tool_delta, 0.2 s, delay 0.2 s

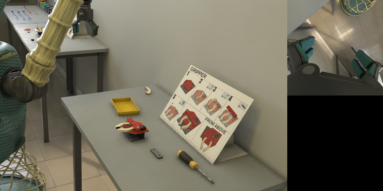R -308 484 1893, 0 100 0, -93 0 36, 112. Base. Camera 769, 3 41 91, 100 -7 0

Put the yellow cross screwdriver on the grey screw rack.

R500500500500500500500 B500500351
